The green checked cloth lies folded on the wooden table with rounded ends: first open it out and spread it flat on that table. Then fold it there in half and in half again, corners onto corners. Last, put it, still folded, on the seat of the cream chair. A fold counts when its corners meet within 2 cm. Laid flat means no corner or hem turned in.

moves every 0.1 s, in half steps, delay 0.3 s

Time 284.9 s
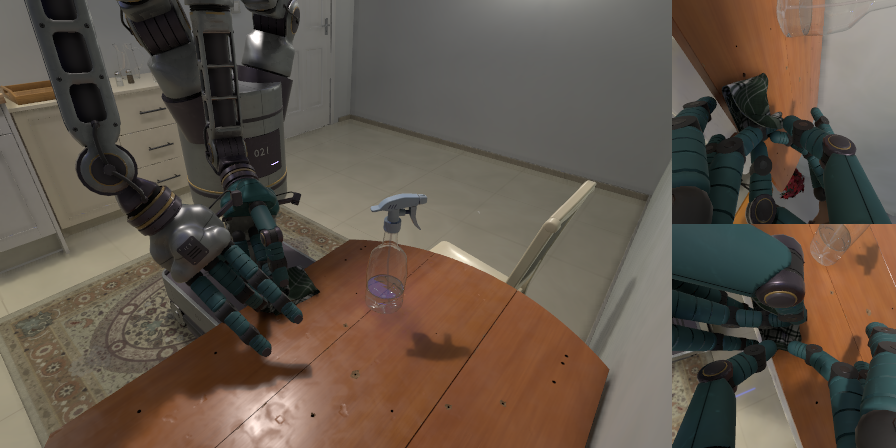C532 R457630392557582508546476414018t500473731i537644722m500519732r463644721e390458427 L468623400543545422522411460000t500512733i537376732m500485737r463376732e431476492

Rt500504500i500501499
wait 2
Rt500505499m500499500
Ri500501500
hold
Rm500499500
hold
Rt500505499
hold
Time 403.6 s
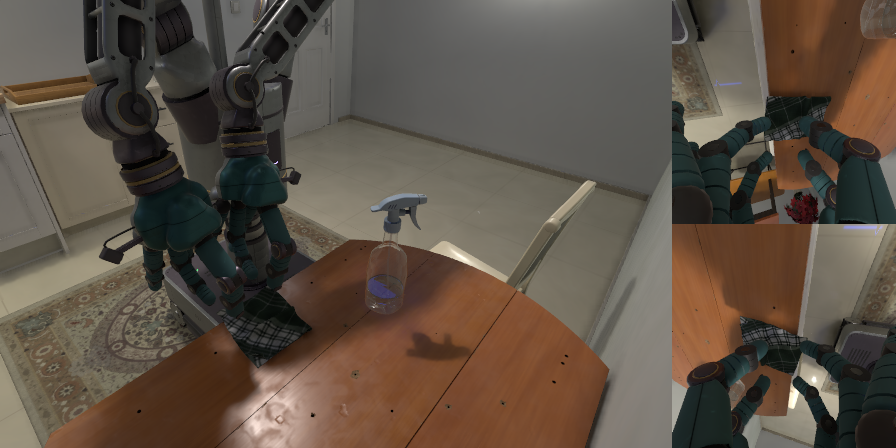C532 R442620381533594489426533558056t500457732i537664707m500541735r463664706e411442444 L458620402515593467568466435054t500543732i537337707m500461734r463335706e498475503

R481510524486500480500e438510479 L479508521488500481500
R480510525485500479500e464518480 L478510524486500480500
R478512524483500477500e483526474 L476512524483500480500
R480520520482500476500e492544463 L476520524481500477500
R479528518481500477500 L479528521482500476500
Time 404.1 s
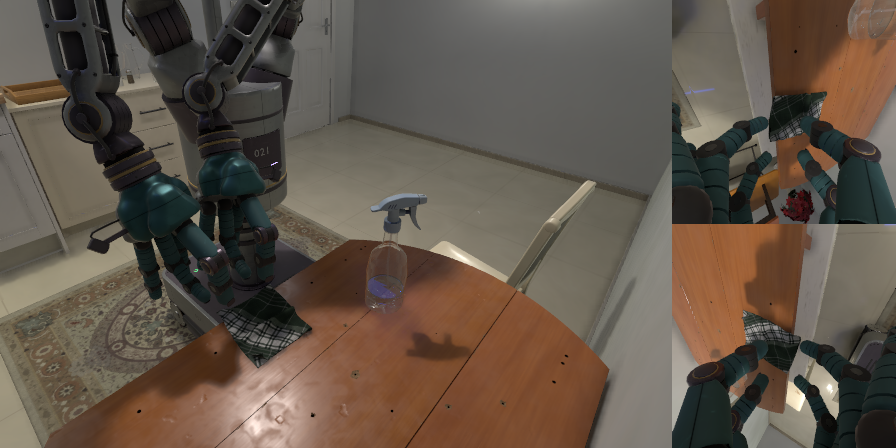C532 R437621386546586478432551553056t500457732i537664707m500541735r463664706e392442440 L454621405528585456562449441055t500543732i537336707m500460734r463335706e483469500

R483534514482500479500 L481536518485500479500
R490530510486500483500 L489530511486500483500
R497520506
L500508506
hold
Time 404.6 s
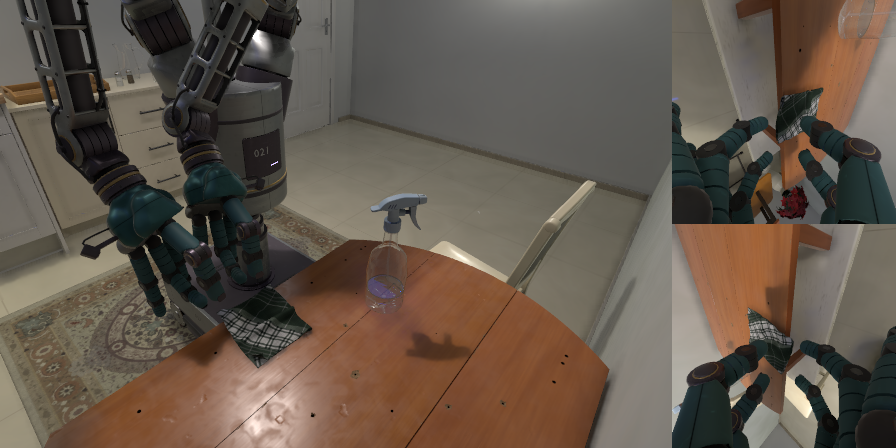C532 R433627388561572465443570544056t500457732i537664707m500541735r463664706e390455429 L450627408542571444551430450055t500543732i537336707m500460734r463335706e467475492

hold
R506508506501502501500t500501500m500499500 L511508500503502500500t500499500
R513516507503504503500m500498500 L523514497504506501500
R523524509503508506500t500505499i500498502m500492498r500496504e541510499 L537522495504508504500t500496499i500502502m500505499r500502501
R525526506503508506500t500504500i500500499m500496500r500500501e552510499 L540524492506510506500t500498500i500499500m500501501r500501500
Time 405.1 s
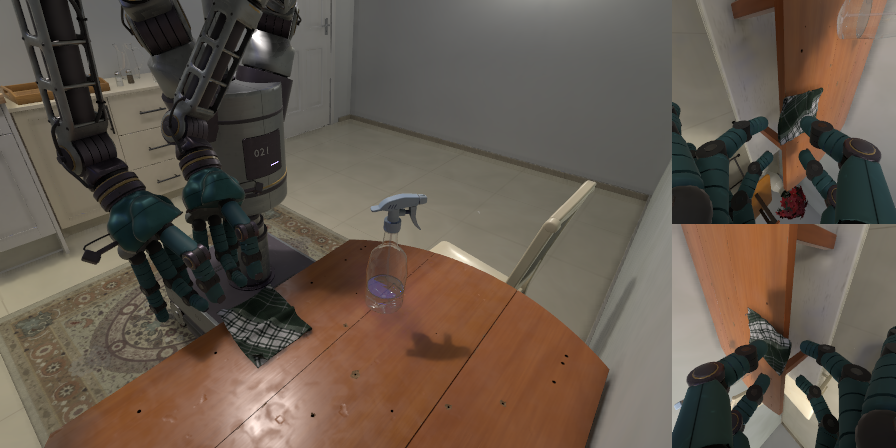C532 R433628389561571465444570544056t500457732i537664707m500541735r463664706e390457428 L450628409543570443550429450055t500543732i537336707m500460734r463335706e466477492

R524528505503506506500t500503499i500499501m500496499r500498501e564516499 L534526492504508504500t500496500m500504501r500499499
R517528500501504504500t500501500i500502498m500500501r500501499e565522498 L523526492503506503500t500498500i500500501m500502500r500499500
R510526499t500502500i500499500m500497500r500502498e558526497 L511528494t500493498i500506505m500510497r500506506
R506524497t500506499i500495505m500491498r500500499e547526496 L506524497t500499500i500501501m500503500r500501501
R501518499t500501500i500502498m500499500r500504496e535520499 L501518501t500496499i500500499m500507499r500502502
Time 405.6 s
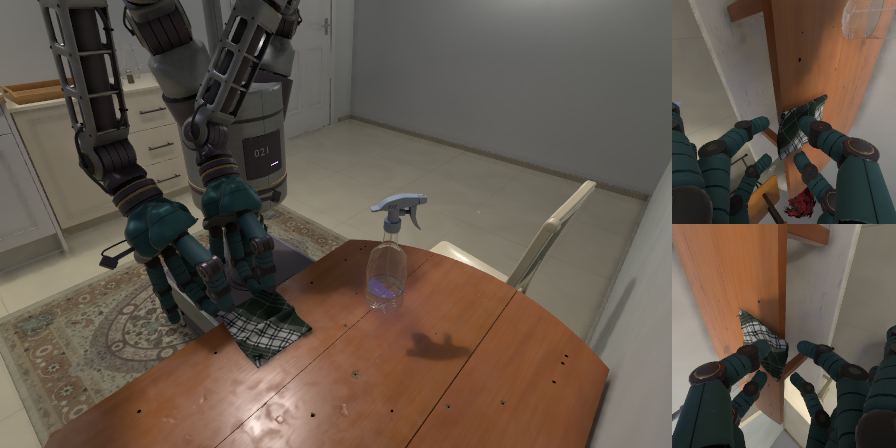C532 R438634389557574464444567548046t500461731i537665706m500535734r463659711e402461427 L458634406537574444549433444048t500539732i537335706m500463735r463335706e474479492

R501510501t500499501i500506494m500504501r500506494e530514502 L500512503t500502501i500494494m500496502r500496496
R500504503500502500500r500508493e518504502 Li500496496m500496501r500497497
Ri500502498r500504496 L500502503
Rr500504496
Rr500506494
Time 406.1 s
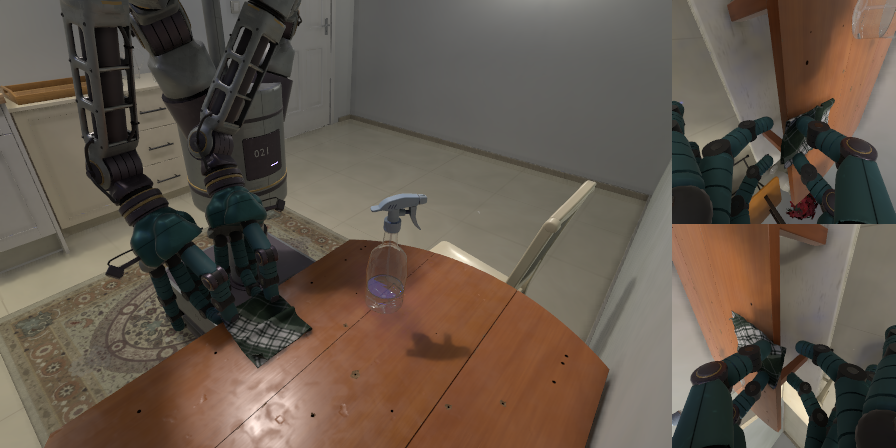C532 R439638389556574464444567549045t500462732i537664707m500535734r463659711e411466427 L459639406537574444549433444044t500538732i537337707m500466734r463337707e474482491

Rr500504496
hold
hold
R500502503r500509492e517504503 L500502503
Re521504505
hold
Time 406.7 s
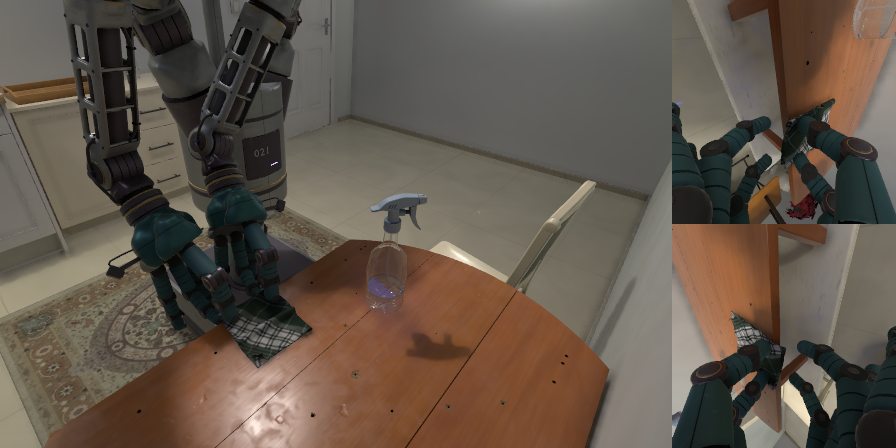C532 R439638389556574463444567549046t500462732i537664707m500536735r463655715e411466427 L459639406537574444549433444045t500538732i537336706m500465735r463336707e475482491

Rr500506494
Rr500506495
hold
R500502503 L500502503
Re513504502
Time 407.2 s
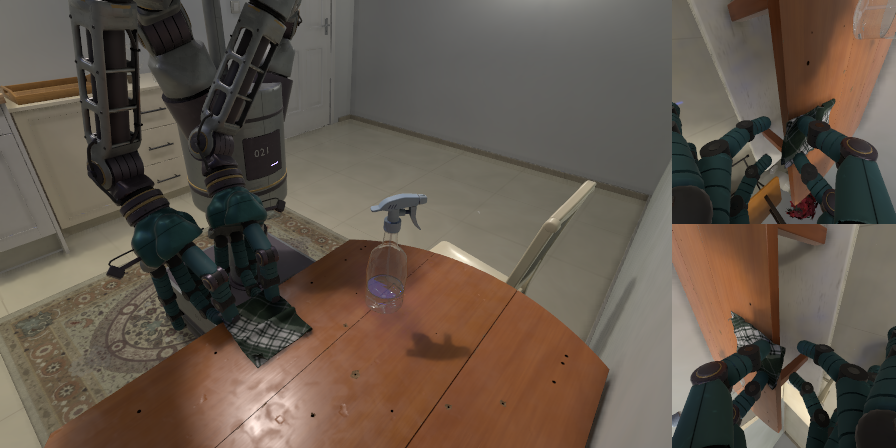C532 R439639389556574463444567549046t500462732i537664707m500536735r463660710e414467427 L459639406537574444549433444046t500538732i537336706m500465735r463336707e475482491

R500504503t500500499r500503497 L499504501
hold
hold
L500502503
hold
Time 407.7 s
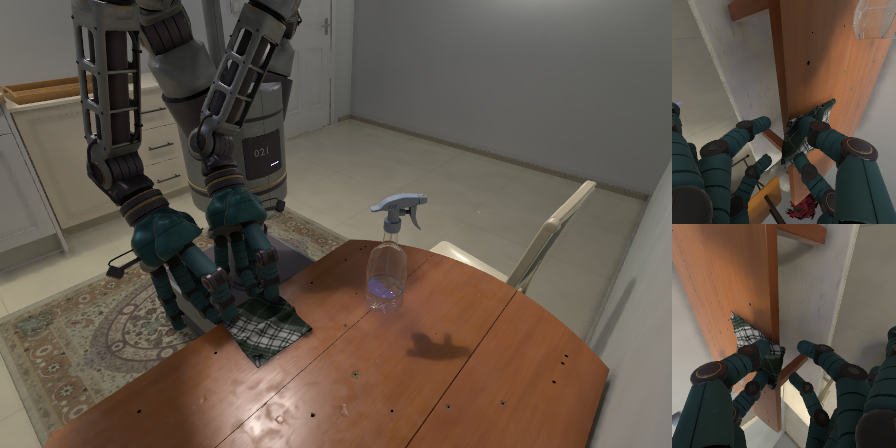C532 R439639389557574463444567549046t500461732i537664707m500536735r463662709e415468427 L459639406537574444549433444046t500539732i537336706m500465735r463336707e474483491

Rt500501500e508500503 Lt500499500
hold
R500504503e521506505
R499504501e521506505
Rt500502501
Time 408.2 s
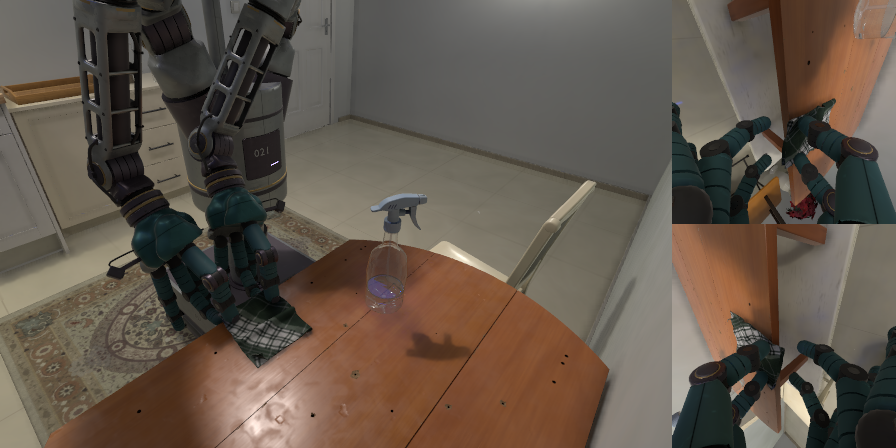C532 R439639389557574463444567549047t500461731i537664707m500536735r463662709e416468427 L459639406537574444549433444046t500539732i537336706m500465735r463336707e474483491

Lt500498500
hold
hold
L499502504
R499504501501498501500t500503499 L494502506500498500500
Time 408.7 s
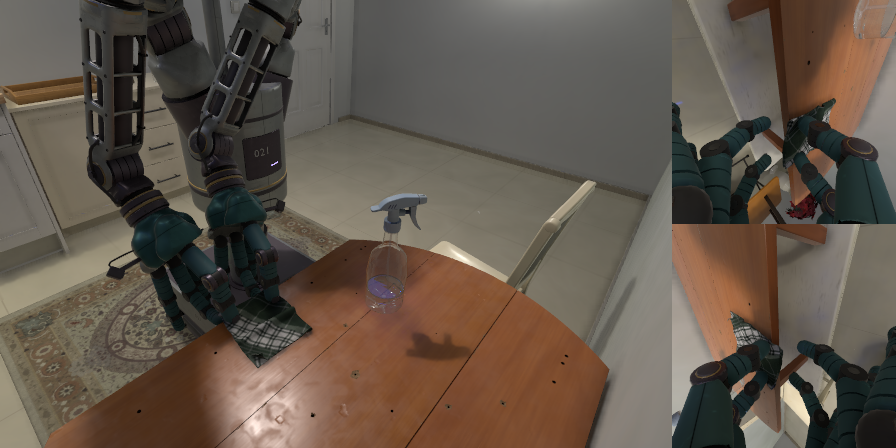C532 R439639389557574463444567549047t500461732i537664707m500536735r463662709e419469428 L459639406537574444549433444046t500539732i537336706m500465735r463336707e474483491

R497502503501494501500 L490502510500496500500
R494502503501494501500 L484502513500494500500
R494504503499494501500 L484502515501492501500
R496504504499494501500 L486502514501492501500
R496502504501494501500 L489504511500494500500t500497499
R497502503501496501500 L491504508
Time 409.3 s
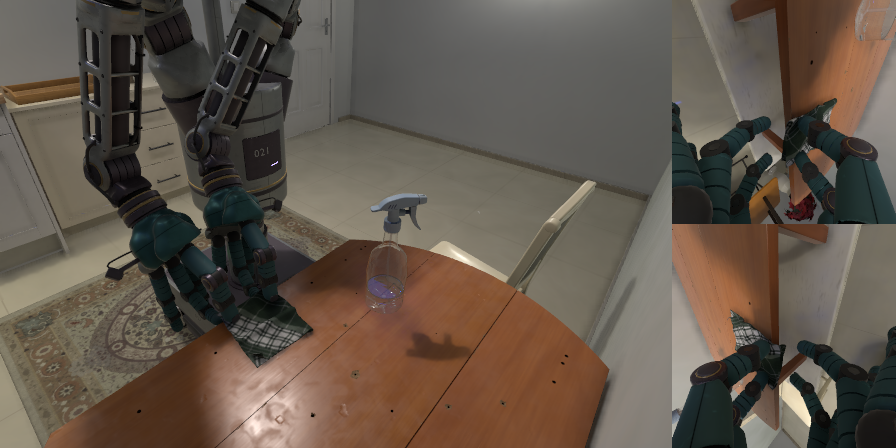C532 R439639389558574465443567547047t500461732i537664707m500536735r463662709e418469427 L457639407539574445550433446046t500539732i537336706m500465735r463336707e472483491

Rt500504499 L494502506500498500500
L499502504
hold
hold
R497500503t500498499m500506500
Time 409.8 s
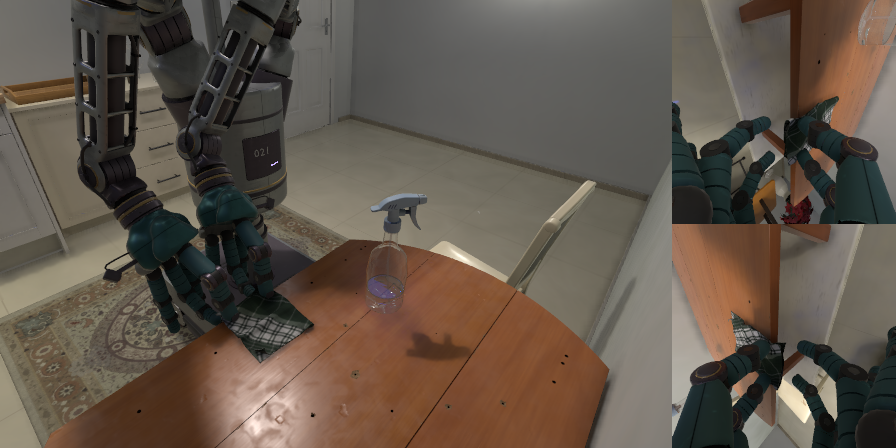C532 R438639389559574467441567545046t500461732i537664707m500536735r463662709e417469427 L455639409541574446553433448046t500539732i537336706m500465735r463336707e470483490

R497498503t500490499m500511500
R499496501t500488499m500511500
R503496500t500490500 Lt500497500
R508496500t500495501
R516498496t500499501
R523498489 L500500503t500496499
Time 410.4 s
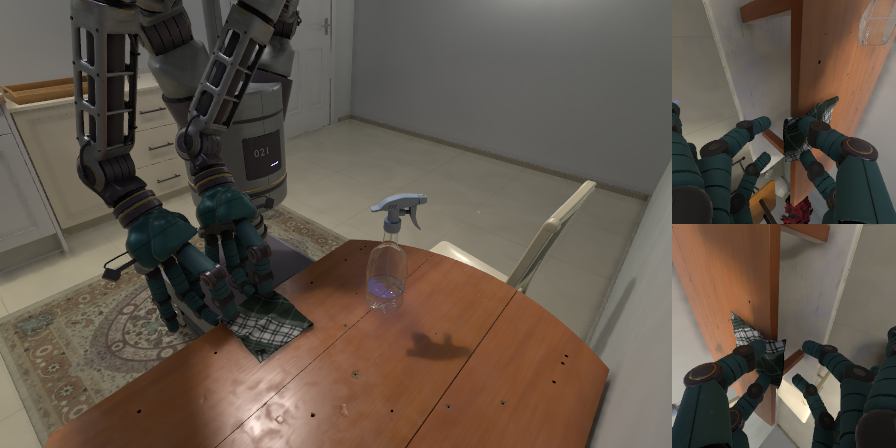C532 R438638389558574467441567545068t500451731i537664707m500547735r463662709e417468428 L455639409541574446553433448046t500539732i537336706m500465735r463336707e470483490

R529498481 L500496503
R530498479 L500492503
R527496479 L501488501
R521494485 L501488501t500501500
R513492490 L501490501t500502500
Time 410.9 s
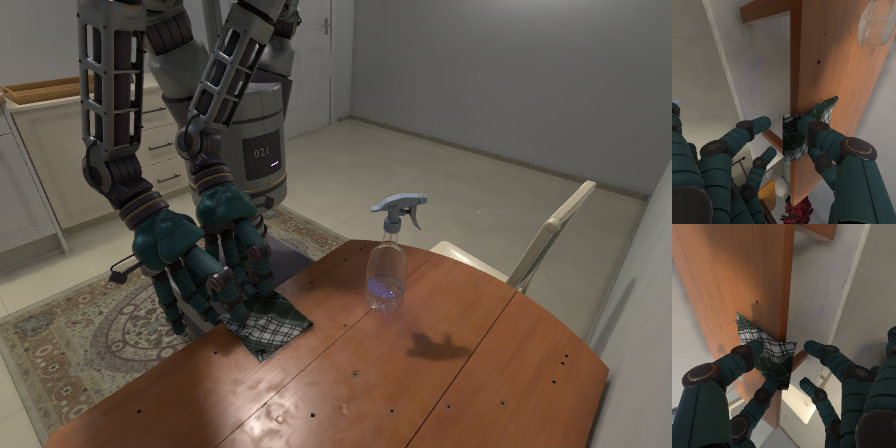C532 R444638386559574467441567545070t500450732i537664707m500548735r463662709e419467429 L455638409541574446553433448043t500536731i537336706m500465735r463336707e470483490

R507486496 Lt500503501
R503482500
R500480503
R499480504
R499482501
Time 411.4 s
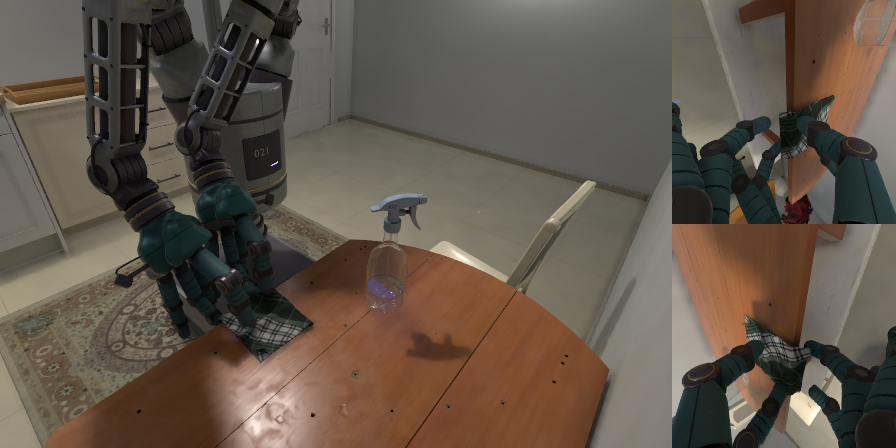C532 R447635383558574467441567545070t500450732i537664707m500548735r463662709e420465431 L455636409540574446553433447045t500538732i537336706m500465735r463336707e470481491

R500488503
R500494503
hold
hold
hold
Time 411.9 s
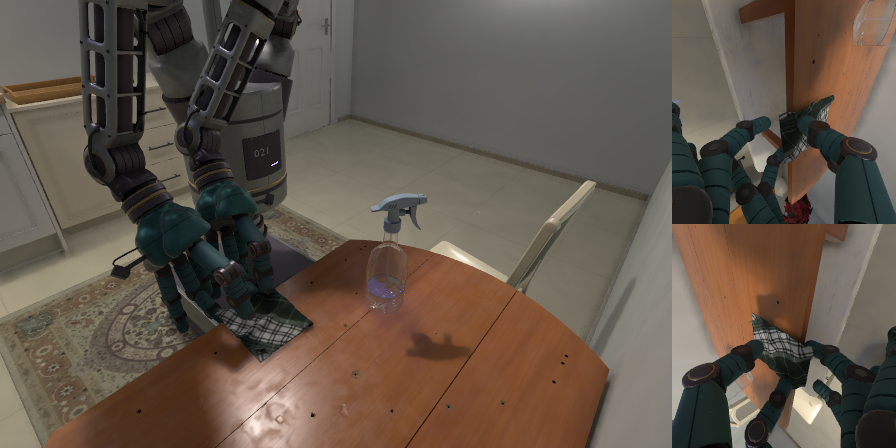C532 R447631383558574467440567545070t500450732i537664707m500548735r463662709e419461432 L455636409541574446553433447046t500538732i537336706m500465735r463336707e470481491

R499500504t500505500m500495500r500503497 L501502501t500505500m500495500
R496502507 L503504497t500508500m500492500
R493502507t500505500m500495500r500503497 L507504493
R494502506t500505500m500495500 L513504490
R494502506t500505500m500495500 L520502483
R496502507t500505500m500495500 L524498479e520502503
R494502506t500505500m500495500 L526498478e523504503
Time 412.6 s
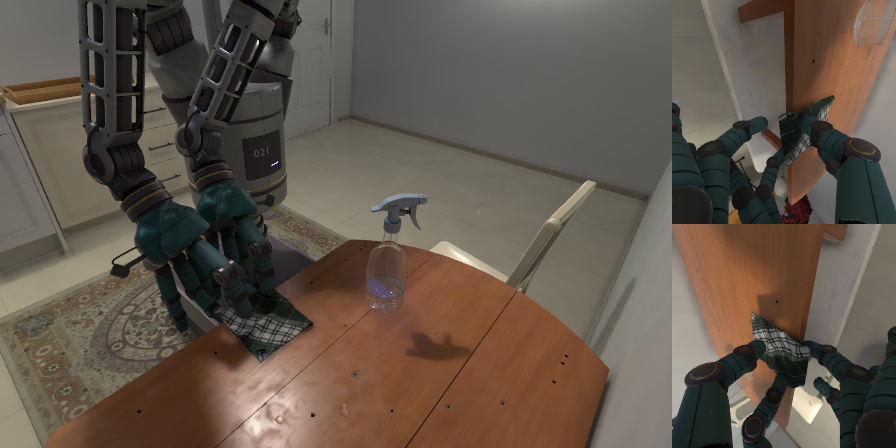C532 R446632384558574467441567545060t500454732i537664707m500543735r463660710e419461432 L456637408541574446553433448060t500545732i537336706m500457735r463336707e471482491

R496502504t500505500m500495500 L523498483
R494502506t500505500m500495500 L514496489
R496502507t500505500m500495500 L507492496
R494500508t500505500m500495500 L501486501
R496502507t500505500m500495500 L500482503
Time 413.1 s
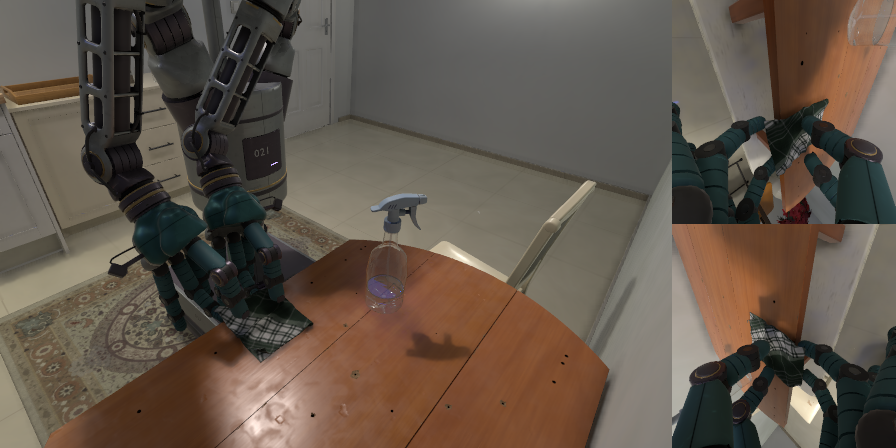C532 R445632384558574467441567545043t500463732i537664707m500534735r463660710e418462432 L462637402541574447553433447061t500546732i537336706m500457735r463336707e474482491

R494502506t500505500m500495500 L500480503
R494502506t500505500m500495500 L500484503t500496500m500503500
R496502507t500505500m500495500 L499492504t500494500m500505500
R496502507t500505500m500495500 L496498504m500505500
R496502507t500505500m500495500 L494502506t500494500m500505500
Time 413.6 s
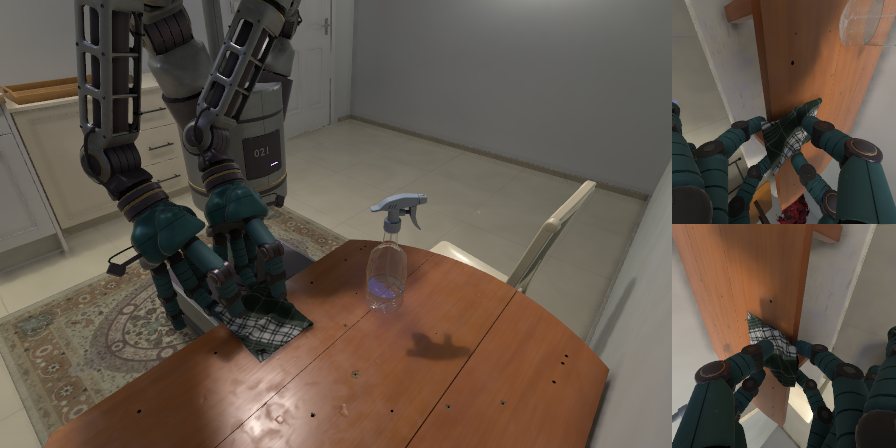C532 R443632385558574467441567545029t500470732i537664707m500527735r463660710e418462431 L462632402540574446553433447060t500546732i537336706m500457735r463336707e475479493

R494502506t500505500m500495500 L496502507t500494500m500505500
R497502506t500505500m500495500 L494502508t500494500m500505500
R497502506t500505500m500495500 L496500507t500494500m500505500
R497502506t500505500m500495500 L496502507t500494500m500505500
R494504506t500505500m500495500 L496502507t500494500m500505500
